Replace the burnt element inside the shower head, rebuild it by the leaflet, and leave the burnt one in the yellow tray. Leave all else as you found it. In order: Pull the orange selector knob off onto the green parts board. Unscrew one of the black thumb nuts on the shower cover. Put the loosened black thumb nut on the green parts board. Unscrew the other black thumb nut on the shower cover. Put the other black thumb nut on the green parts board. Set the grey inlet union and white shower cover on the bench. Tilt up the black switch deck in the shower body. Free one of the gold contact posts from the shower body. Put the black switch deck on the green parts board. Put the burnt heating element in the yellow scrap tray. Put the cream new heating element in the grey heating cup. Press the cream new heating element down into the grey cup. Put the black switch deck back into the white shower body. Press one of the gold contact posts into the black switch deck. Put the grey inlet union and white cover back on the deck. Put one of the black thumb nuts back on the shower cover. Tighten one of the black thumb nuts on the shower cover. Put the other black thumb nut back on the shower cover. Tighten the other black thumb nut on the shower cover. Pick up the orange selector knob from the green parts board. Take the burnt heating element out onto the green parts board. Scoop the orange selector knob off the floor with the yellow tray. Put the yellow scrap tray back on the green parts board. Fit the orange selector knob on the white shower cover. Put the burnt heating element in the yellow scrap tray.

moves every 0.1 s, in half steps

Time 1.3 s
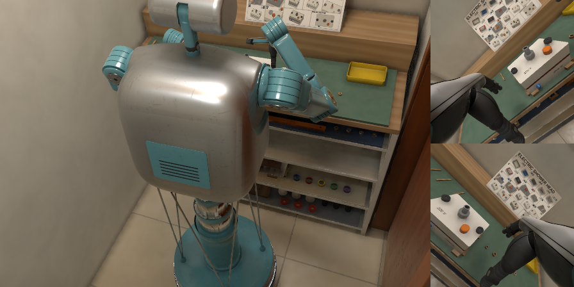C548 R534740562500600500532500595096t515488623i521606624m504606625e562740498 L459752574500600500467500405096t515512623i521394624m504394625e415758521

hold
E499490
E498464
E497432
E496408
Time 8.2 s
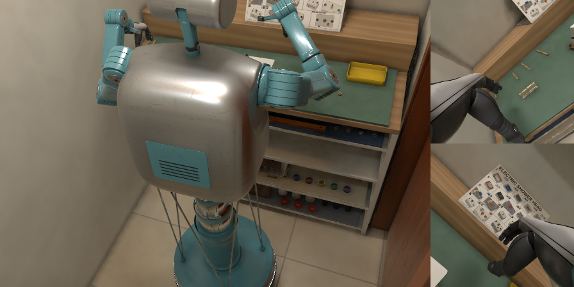C548 R546733599506598520532479592051t515513624i521580625m504580625e565727509 L401749615500600500467500405096t515512623i521394624m504394625e380742536

R431528466479500508500
R443524472481500507500
R456518477486500504500e486502509
R476510487492500502500
L501500502
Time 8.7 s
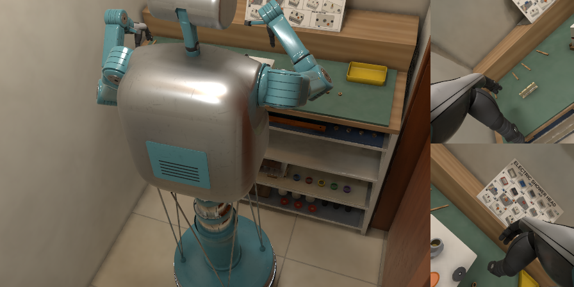C548 R535738593503600508533492594052t515513624i521580625m504580626e559729512 L401749615500600500467500405096t515512623i521394624m504394625e380742536

R500500500
hold
hold
R487506491499500503500
R471512481497502504500
R456518468496504502500
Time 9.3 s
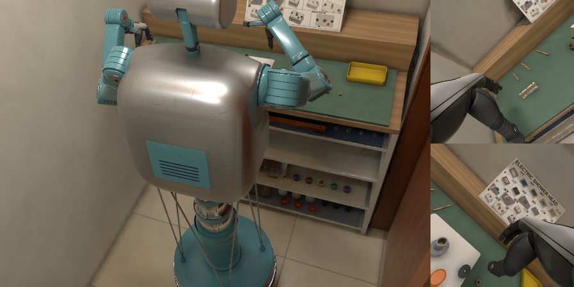C548 R532739591501600507533493594052t515513624i521580625m504580626e558730511 L401750616500600500467500405096t515512623i521394624m504394625e380742536

R448522460494504501500e488512497
R445526458495504503500e493508499
R445526459495504503500e497502499
R450538468495506503500e496502500
R458548482495506503500e494500501
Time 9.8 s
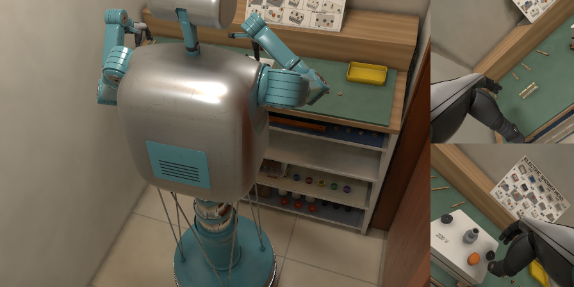C548 R519747581500600503537497593052t515513624i521580625m504580626e556732511 L401749616500600500467500405096t515512623i521394624m504394625e380742536

R467548491495506503500e496500502
R474538497496504502500 L500500500
R486522498
hold
R500500500
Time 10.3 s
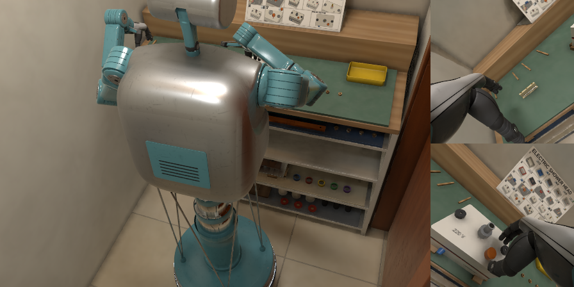C548 R513755579499600500540500592052t515513624i521580625m504580626e555733511 L401749615500600500467500405096t515512623i521394624m504394625e380742536

hold
hold
R500502500
R500508500
R500512500
R500512500
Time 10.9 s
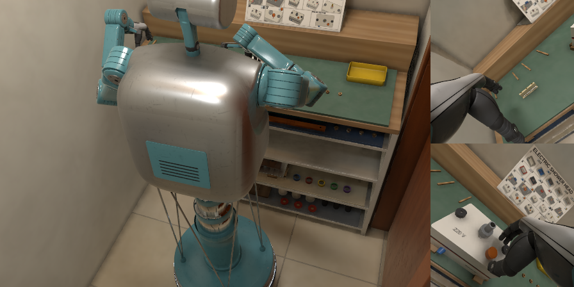C548 R513756579499600500540500592052t515513624i521580625m504580626e555733510 L401750615500600500467500405096t515512623i521394624m504394625e380742536

R500512500
R500514500
R500514500
R500512500
R500512500
